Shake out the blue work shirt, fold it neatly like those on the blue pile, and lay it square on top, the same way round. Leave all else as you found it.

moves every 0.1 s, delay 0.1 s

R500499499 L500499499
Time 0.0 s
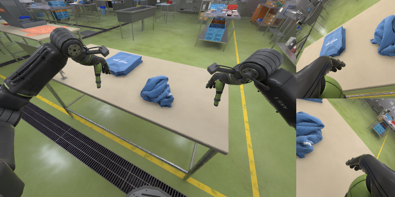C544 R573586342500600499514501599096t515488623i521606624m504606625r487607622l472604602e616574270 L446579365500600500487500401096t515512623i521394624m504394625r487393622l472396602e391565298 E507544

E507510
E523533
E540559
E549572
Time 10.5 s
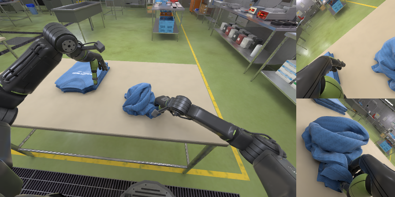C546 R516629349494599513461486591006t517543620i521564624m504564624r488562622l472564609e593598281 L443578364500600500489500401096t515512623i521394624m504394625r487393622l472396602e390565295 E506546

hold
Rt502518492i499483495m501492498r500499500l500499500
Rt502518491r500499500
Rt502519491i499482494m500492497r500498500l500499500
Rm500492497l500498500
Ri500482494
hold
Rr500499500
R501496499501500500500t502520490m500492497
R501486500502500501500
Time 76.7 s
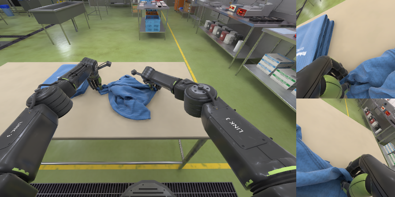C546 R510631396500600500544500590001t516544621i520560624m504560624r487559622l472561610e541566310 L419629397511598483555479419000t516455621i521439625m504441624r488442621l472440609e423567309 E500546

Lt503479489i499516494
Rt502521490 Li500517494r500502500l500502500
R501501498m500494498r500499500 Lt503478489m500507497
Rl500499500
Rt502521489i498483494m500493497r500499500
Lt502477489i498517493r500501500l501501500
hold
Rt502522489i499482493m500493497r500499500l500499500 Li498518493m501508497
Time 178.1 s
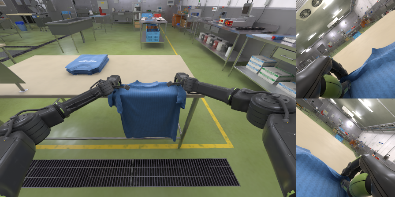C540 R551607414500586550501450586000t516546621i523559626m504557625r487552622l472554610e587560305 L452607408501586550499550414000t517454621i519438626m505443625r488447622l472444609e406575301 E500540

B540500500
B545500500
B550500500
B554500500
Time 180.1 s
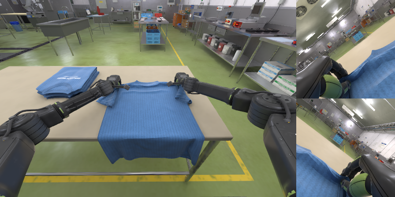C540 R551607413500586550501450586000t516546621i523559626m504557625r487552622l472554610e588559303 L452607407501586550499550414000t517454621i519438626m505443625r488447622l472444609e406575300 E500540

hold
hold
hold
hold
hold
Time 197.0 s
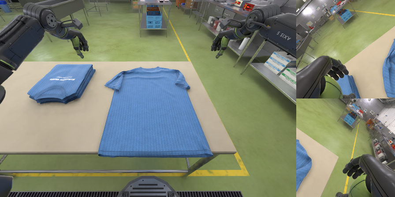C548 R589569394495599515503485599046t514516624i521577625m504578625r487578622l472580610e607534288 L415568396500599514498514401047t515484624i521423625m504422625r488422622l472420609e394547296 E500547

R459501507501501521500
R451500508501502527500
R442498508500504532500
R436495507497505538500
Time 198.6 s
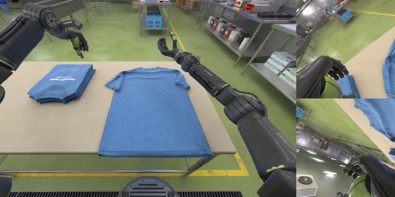C548 R530562422486436576445569548047t515516624i521577625m504578625r487578622l472580610e580577304 L415568396500599514498514401047t515484624i521423625m504422625r488422622l472420609e394547296 E500547

R509553517466522537500e460505508
R498535508470517527500e467490510
R493506503475513519500e474475511
R494487499479509516500e482468511
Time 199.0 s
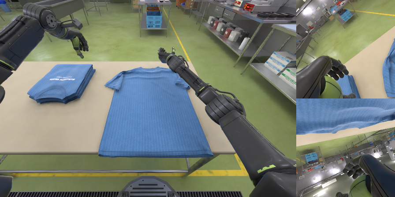C548 R535583430535484592425554538047t515516624i521577625m504578625r487578622l472580610e566579307 L415568396500599514498514401047t515484624i521423625m504422625r488422622l472420609e395547295 E500547

R500483494479509519500e489467509
R510493489477512525500e496470507
R517507484474516532500e500476504
R521516479472521537500e504481501
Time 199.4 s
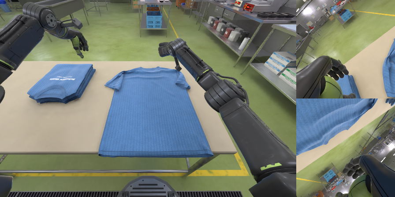C548 R537582427548528583415539535047t515516624i521577625m504578625r487578622l472580610e562566311 L415568396500599514498514401047t515484624i521423625m504422625r488422622l472420609e395547296 E500547

R519519474472523538500e506487502
R514516473474522535500e506491501
R509512474476520531500e504492500
R505506475478518528500e504492500
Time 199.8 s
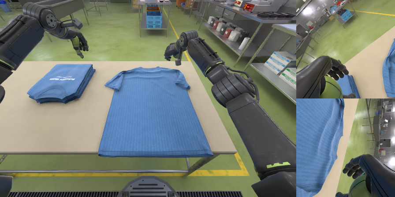C548 R543591415539581545417509555047t515516624i521577625m504578625r487578622l472580610e565560311 L415568396500599514498514401047t515484624i521423625m504422625r488422622l472420609e395547296 E500547

R503503477480516524500e503493499
R502500480483514520500e503493500
R501498483486512517500
R500496485488509513500
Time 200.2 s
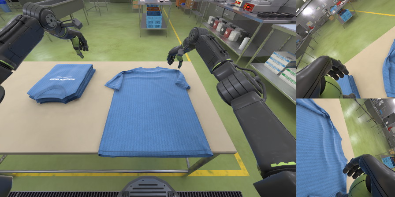C548 R543594405513598513430500572047t515516624i521577625m504578625r487578622l472580610e568558310 L415568396500599514498514401047t515484624i521423625m504422625r488422622l472420609e395547296 E500547

R500497488491506510500
R500497492494504507500
R500499495497502503500
R500498497499501501500
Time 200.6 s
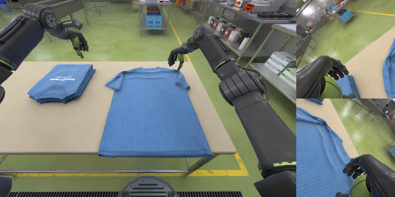C548 R542593401500600500437500578047t515516624i521577625m504578625r487578622l472580610e569558310 L415568396500599514498514401047t515484624i521423625m504422625r488422622l472420609e394547296 E500547

hold
hold
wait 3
R501499497
hold
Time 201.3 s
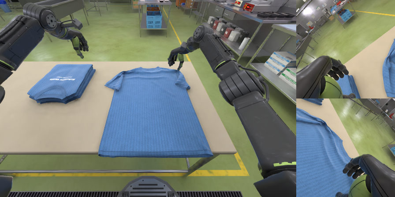C548 R542593401500600500437500578047t515516624i521577625m504578625r487578622l472580610e569557310 L415568396500599514498514401047t515484624i521423625m504422625r488422622l472420609e394547296 E500547

hold
hold
R500502497t501502500r500499500l500498500 L504504499499502500500
R500506496t501508499i500497500m500499500r500495500l500494500 L508511499498505500500t500499500m500501500r500501500l500501500
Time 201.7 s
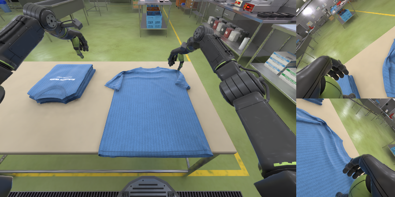C548 R542593400500600500437500578046t515516624i521577625m504578625r487578622l472580610e570558310 L415569396500599514498514401047t515484624i521423625m504422625r488422622l472420609e394547296 E500547

R500511496t500505500i500496500m500496500l500497500 L513518500498508500500
R498514496t500504500i500496500r500495500l500497500 L515522500498510500500t500498500i500501500
R498516496t500502500i500496500m500496500r500495500l500496500 L516525500497511501500t500499500m500501500l500501500
R499516496t500503500i500494500m500491500r500495500l500491500 L516525499497511501500r500501500
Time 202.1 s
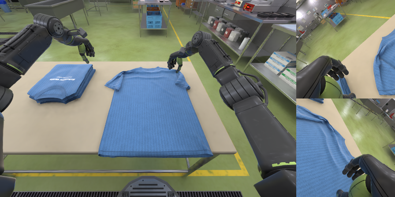C548 R541599399500600500437500578037t515522624i521573625m504574625r487572622l472576610e571562309 L421578396501599510485510402045t515483624i521423625m504423625r488423622l472421609e396550297 E500547

R500516496i500496500m500496500r500495500l500496500 L516526499497511500500i500501500m500501500
R500517496t500508500i500491500m500491500r500495500l501495500e502509498 L515525499497511500500t500499500r500502500l500501500
R499517496t500504500i500498500m500499500e503507498 L515525499497510501500t500494500i500503500m500502500r500501500
R499518496t501512497i500494498m500497499r500496500l500496500 L515526499498510501500t499500500i500501500m500501500r500501500l500501500
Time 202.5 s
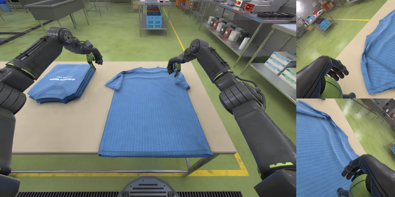C548 R540606398500600500437500578024t515527624i521565625m504566625r487566622l472568610e573567308 L427589396502600505468505405043t515482624i521424625m504424625r488424622l472422609e399555299 E500547

R500518497t500503500i500496500m500496500r500495500l500494500 L515526499498510501500t500496500i500503500m500502500l500501500
R501519497t500507501i500495501r500495500l500494500 L514526497498508500500t500501500i500501500m500501500r500501500l500501500
R501520497t499497501i500502501m500501501r500498500l500498499 L513525496499507500500i500499500
R501519497t500509497i500496498m500497499r500497500l500497499 L512525496499507501500i500499500
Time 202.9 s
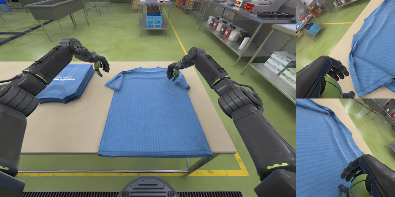C548 R540615397500600500437500578013t515534624i521561625m504562625r487560622l472562610e574571307 L433602395501600502456502410038t515479624i521427625m504426625r488425622l472423609e403561301 E500547

R500516497t500503500i500495500m500495500r500496500l500497500 L510521496499506501500e507508503
R500511498t500501501i500497501m500495500 L507514496499504501500e505503503
R500505498t500499502i500498501m500496501 L504506497
R500500498t500501500i500498499m500499500 L502501498500501500500
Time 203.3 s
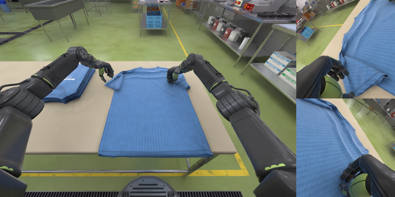C548 R540622397500600500437500578007t515536624i521558626m504558625r487557622l472559609e573574306 L437610394500600500449500414039t515480624i521426625m504426625r488425622l472423609e405564302 E500547

Rt501512496i500493497m500497498r500496500l500495500
Rt502517494i500490497m500495498r500495500
Rt501513495i500493498m500496499
Rt500496502i500503501m500502501r500499500l500499500
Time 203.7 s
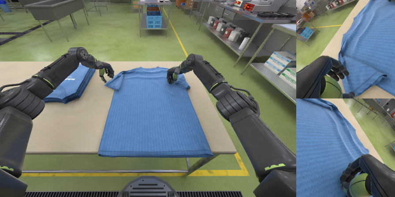C548 R540622397500600500437500578000t516544622i521554624m504554624r487552622l472554610e573575306 L437610394500600500448500414039t515480624i521426625m504426625r488425622l472423609e405565302 E500547

Rt500501500i499499500m500501501r500505500l500504500
R500498499t500494503i500502501m500502502r500505500 L501498499
Rt500495502m500501501
hold
Rt500498500
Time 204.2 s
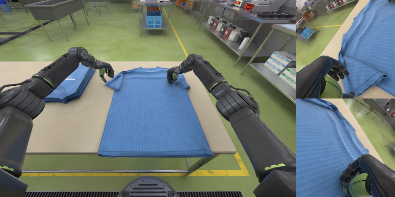C548 R540622397500600500437500578002t515539624i521556625m504556626r487556622l472558609e573574306 L437610394500600500448500414039t515480624i521426625m504426625r488425622l472423609e405565302 E500547

hold
R503499498
R507499497500501500500
R513499497501502501500
R519499497502503501500
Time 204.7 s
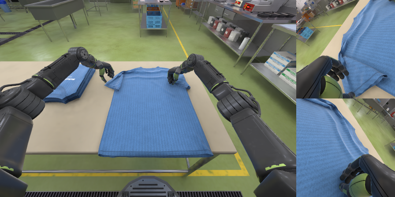C548 R542622397500600500438500578003t515538624i521556625m504556626r487557622l472558609e574575306 L437610394500600500448500414039t515480624i521426625m504426625r488425622l472423609e405565302 E500547

R521499496501504501500
R521499496501504501500
R521498497502504501500
R522499498502505502500
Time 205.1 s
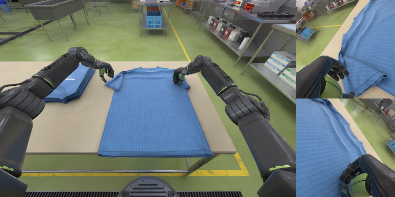C548 R551622396499600503443497582003t515538624i521556625m504556626r487557622l472558609e581577303 L437610394500600500448500414039t515480624i521426625m504426625r488425622l472423609e405565302 E500547

R522499498502505502500
R521498498502505501500
R521499498502505501500
R521499498502505502500
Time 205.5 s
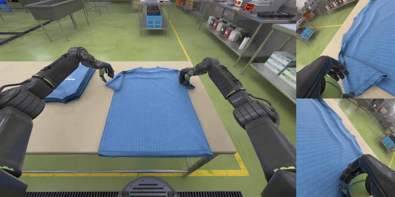C548 R560622396497600506449493586003t515538624i521556625m504556626r487557622l472558609e587579300 L437610394500600500448500414039t515480624i521426625m504426625r488425622l472423609e405565302 E500547

R519498499502504501500
R514498499502503501500
R509499498
R503499498501501500500
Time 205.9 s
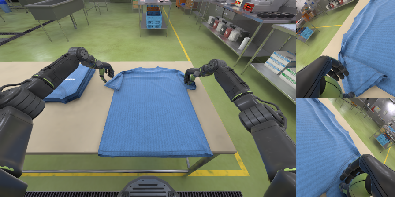C548 R567622396495599509454490588003t515538624i521556625m504556626r487557622l472558609e592580297 L437610394500600500448500414039t515480624i521426625m504426625r488425622l472423609e405565302 E500547

hold
R500499499
hold
R504499499500501500500
R509499499501502501500
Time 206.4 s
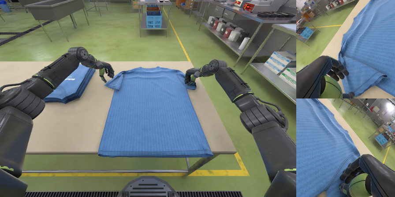C548 R568622396495599509455490589003t515538624i521556625m504556626r487557622l472558609e593580296 L437610394500600500448500414039t515480624i521426625m504426625r488425622l472423609e405565302 E500547

R517499500503504501500
R523499502504505502500
R527499505504506502500
R527500506505507502500
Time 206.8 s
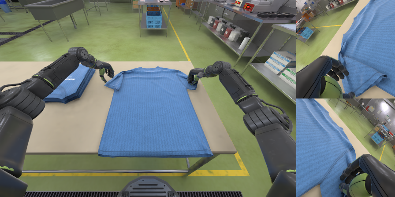C548 R575622396494599513460486590003t515538624i521556625m504556626r487557622l472558609e595581294 L437610394500600500448500414039t515480624i521426625m504426625r488425622l472423609e405565302 E500547

R526499509507508503500e504499498
R526499513509508503500
R523496511508507502500t500497500i500503500m500502500r500502500l500503500
R517493506t499496500
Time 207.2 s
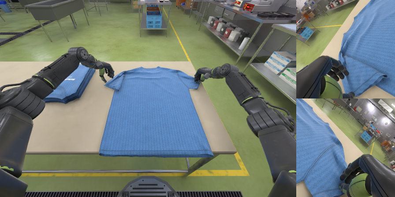C548 R587622401493597524471475592003t515538624i521556625m504556625r487557622l472558609e597581293 L437610395500600500448500414039t515480624i521426625m504426625r488425622l472423609e405565302 E500547

R512483501501500500500t499491500i500507500m500507500r500507500l500507500
R506472497498496499500t500494500
R504470494496493498500t500493500i500507500m500507500r500507500l500507500
R501475493494491497500t500497500
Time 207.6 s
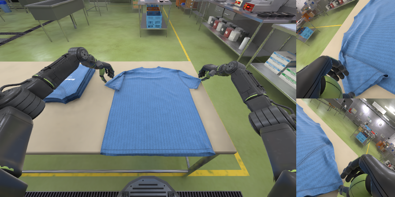C548 R592615403492596526472473592016t515531624i521562625m504562625r487562622l472564610e597578294 L437610394500600500448500414039t515480624i521426625m504426625r488425622l472423609e405565302 E500547

R497482492494489497500t500496500i500505500m500505500r500505500l500505500
R494486491494487496500t500497500
R492487489493486496500t500495500i500504500m500504500r500505500l500505500
R490488488493487496500m500503500r500503500l500503500
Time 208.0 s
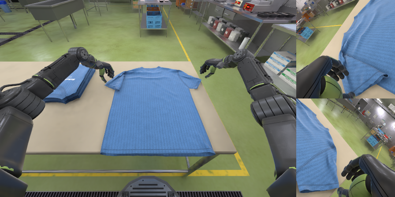C548 R592607400493598516456483588026t515526624i521568625m504568625r487568622l472570610e595569298 L437610394500600500448500414039t515480624i521426625m504426625r488425622l472423609e405565302 E500547

R487490486494487496500t500495500i500504500m500504500r500504500l500504500
R484493484494487496500t500497500
R484495486494488496500t500497500i500503500m500503500r500503500l500503500
R486496488495491497500
